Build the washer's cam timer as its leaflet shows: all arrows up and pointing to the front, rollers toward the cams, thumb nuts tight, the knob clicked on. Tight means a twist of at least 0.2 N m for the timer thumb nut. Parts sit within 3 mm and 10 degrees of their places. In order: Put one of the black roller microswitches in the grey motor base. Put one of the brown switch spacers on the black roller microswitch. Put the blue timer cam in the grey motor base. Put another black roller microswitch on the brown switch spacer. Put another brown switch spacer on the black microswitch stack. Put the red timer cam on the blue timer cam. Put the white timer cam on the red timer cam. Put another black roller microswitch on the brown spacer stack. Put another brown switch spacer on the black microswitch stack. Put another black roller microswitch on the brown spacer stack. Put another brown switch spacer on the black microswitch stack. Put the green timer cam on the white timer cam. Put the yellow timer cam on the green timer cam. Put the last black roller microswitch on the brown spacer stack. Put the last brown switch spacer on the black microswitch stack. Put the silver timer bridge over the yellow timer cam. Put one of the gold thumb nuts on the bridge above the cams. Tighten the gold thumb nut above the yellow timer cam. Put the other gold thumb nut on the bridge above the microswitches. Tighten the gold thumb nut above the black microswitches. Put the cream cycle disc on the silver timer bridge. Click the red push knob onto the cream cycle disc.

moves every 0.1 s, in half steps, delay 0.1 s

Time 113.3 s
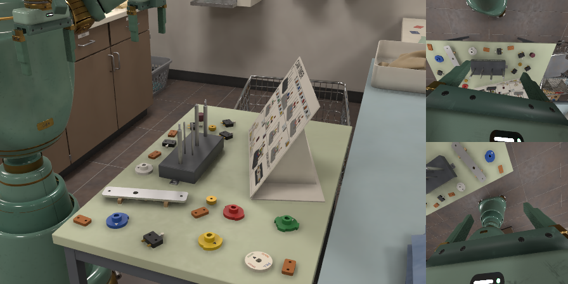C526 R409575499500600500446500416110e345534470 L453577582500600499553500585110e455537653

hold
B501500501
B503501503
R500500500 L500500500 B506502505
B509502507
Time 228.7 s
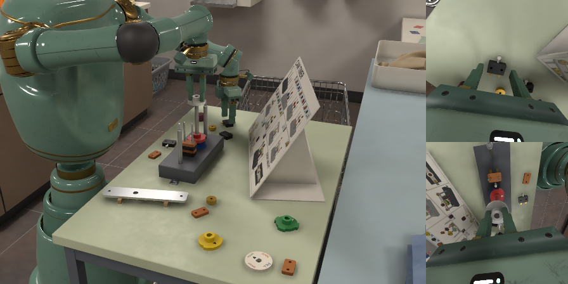C526 R488618562500600500403500525023e459559495 L513659622499600500535500406058e475607683

R497506500
R497506500
R497506500
R499506501
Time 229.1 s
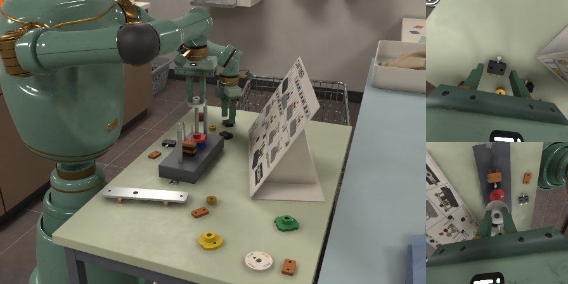C526 R488619562500600500403500525023e459560495 L513659622499600500535500406058e475607683

R499508501
R500510500
R500510500
R500510500
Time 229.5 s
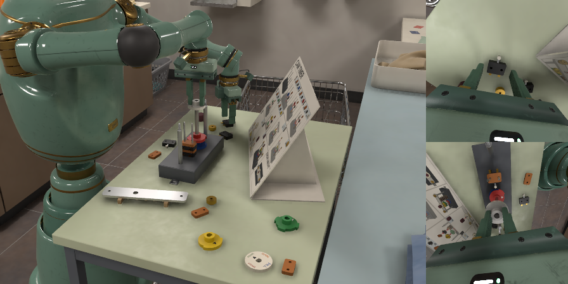C526 R488621562500600500403500525023e459561495 L513659622499600500535500406058e475607683

R500510500e501514499
R500510500
R500510500
R497510500
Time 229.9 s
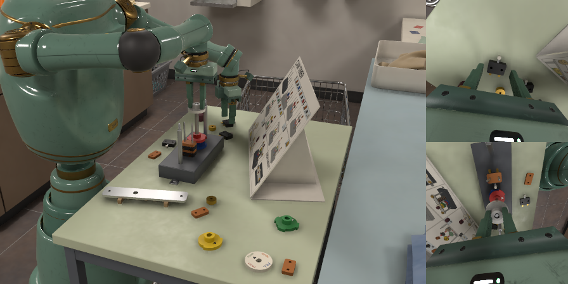C526 R488624562500600500403500525023e459564495 L513659622499600500535500406058e475607684

R497510500
R497510500
R497508500
R499508501
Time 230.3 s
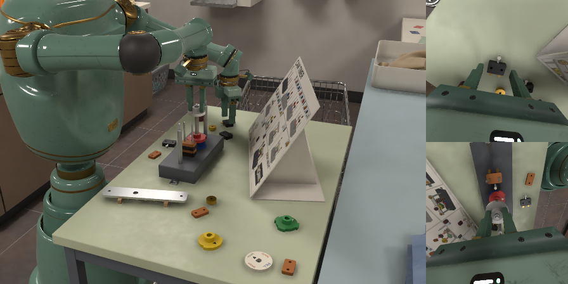C526 R488626561500600500403500525023e459565495 L513659622499600500535500406058e475607684

R499510501
R500510500
R500510500
R500510500
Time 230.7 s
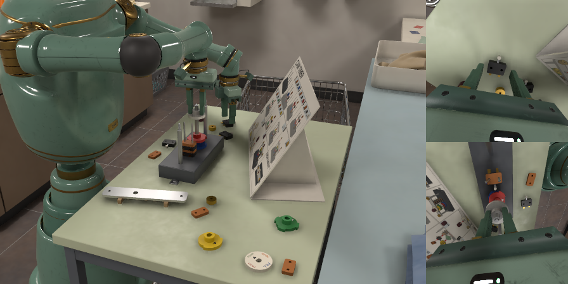C526 R488628562500600500403500525023e460566495 L513659622499600500535500406058e475607684

R500512500
R500512500
R499510501
R499508501
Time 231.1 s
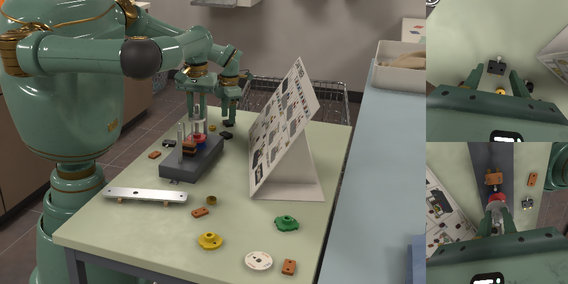C526 R488631562500600500403500525023e460568495 L513659622499600500535500406058e475607684

R499508501
R499510501
R499510501
R500510500
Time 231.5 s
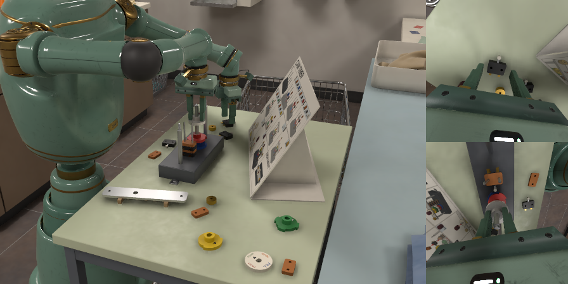C526 R488633562500600500403500525023e460569495 L513659622499600500535500406058e475607683

R500510500
R497510500
R497510500
R500510500
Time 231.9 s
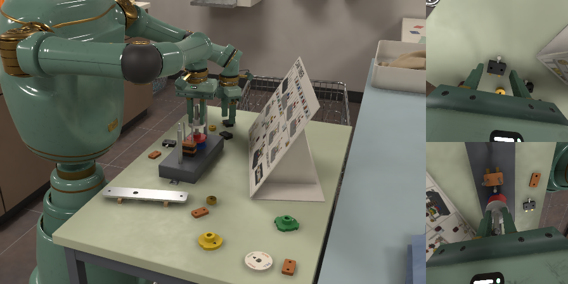C526 R488636562500600500403500525023e460571495 L513659622499600500535500406058e475607684

R499510501
R499510501
R499510501
R497510500
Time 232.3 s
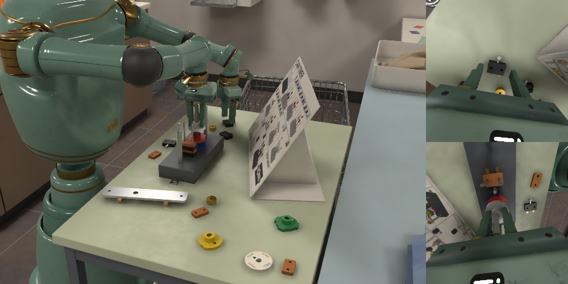C526 R488638562500600500403500525023e460572495 L513659622499600500535500406058e475607684

R499508501
R499506501
R499504501
R499504501
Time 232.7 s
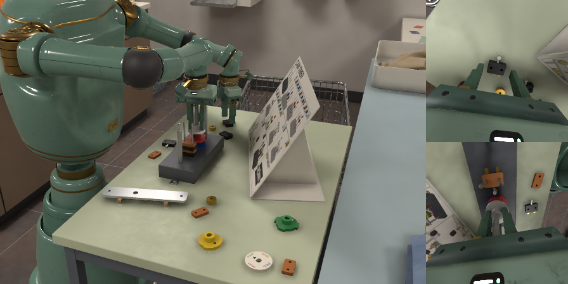C526 R488640562500600500403500525023e460573496 L513659622499600500535500406058e475607683

hold
hold
hold
R499500501500500500514
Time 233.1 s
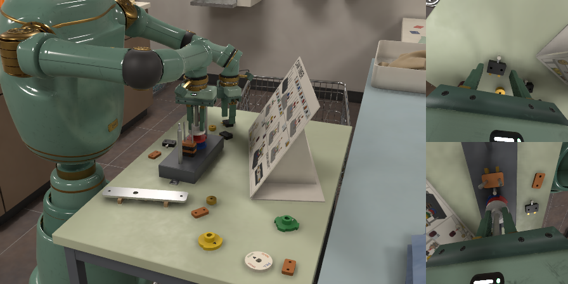C526 R488641562500600500403500525023e460574496 L513659622499600500535500406058e475607683

R499500501500500500513
hold
hold
R499494499
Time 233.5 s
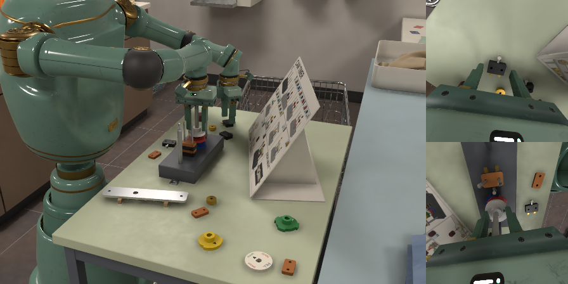C526 R488641562500600500403500525036e460574496 L513659622499600500535500406058e475607684

R500484500
R500470500
R499456499
R497446500
